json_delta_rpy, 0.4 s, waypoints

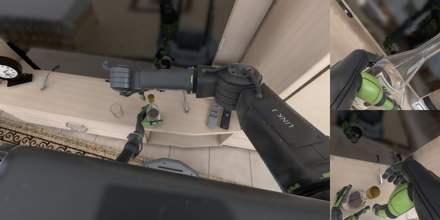R 435 137 288, 1 0 -100, 87 -50 1, 60, tips 15 9 124, 21 84 125, 4 84 125, -12 85 122, -27 86 110. L 443 130 86, 67 -75 0, -75 -67 0, 96, tips 15 11 123, 21 -104 125, 4 -105 125, -13 -106 122, -28 -104 103. Camera 84 13 811, 47 8 -88, 17 -98 0

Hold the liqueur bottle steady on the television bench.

{"right": {"position": {"x": -0.3, "y": 0.0, "z": 0.2}, "rotation": {"roll": 0.0, "pitch": 0.0, "yaw": 0.8}, "thumb": {"thumb_x": 0.6, "thumb_y": -0.1, "thumb_z": 0.1}, "index": {"index_x": -0.1, "index_y": -0.3, "index_z": 0.0}, "middle": {"middle_x": 0.0, "middle_y": -0.1, "middle_z": -0.5}, "ring": {"ring_x": 0.0, "ring_y": -0.5, "ring_z": 0.0}, "little": {"little_x": -0.7, "little_y": 1.2, "little_z": -0.4}}, "left": {"position": {"x": -0.2, "y": 0.0, "z": -0.1}, "rotation": {"roll": 0.5, "pitch": 0.1, "yaw": -0.1}, "grip": 0.87, "thumb": {"thumb_x": 0.1, "thumb_y": -9.3, "thumb_z": 0.6}, "index": {"index_x": 0.0, "index_y": 9.1, "index_z": 0.6}, "middle": {"middle_x": 0.1, "middle_y": 8.9, "middle_z": 0.0}, "ring": {"ring_x": 0.0, "ring_y": 8.9, "ring_z": 0.0}, "little": {"little_x": 0.0, "little_y": 5.7, "little_z": 3.0}}}
